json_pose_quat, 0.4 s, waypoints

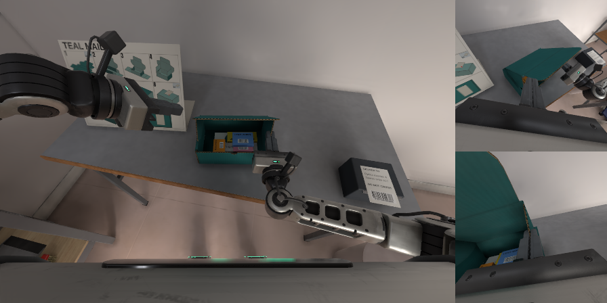R 436 -131 124, 100 -5 0, -5 -100 -3, 2. L 400 117 262, 50 -60 -62, -77 -64 -1, 0. Base. Head 0 56. Camera 111 0 521, 56 0 -83, 0 -100 0
{"right": {"position": [0.436, -0.131, 0.124], "rotation": [0.005, 0.707, -0.029, 0.706], "gripper": 0.002}, "left": {"position": [0.400, 0.117, 0.262], "rotation": [0.184, 0.813, -0.385, 0.395], "gripper": 0.000}, "base": [0.000, 0.000, 0.000], "head": [-0.002, 0.979]}

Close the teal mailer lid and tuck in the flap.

{"right": {"rotation": [0.006, 0.707, -0.030, 0.706], "gripper": 0.000}, "left": {"position": [0.413, 0.031, 0.263], "rotation": [0.156, 0.839, -0.414, 0.318], "gripper": 0.005}}
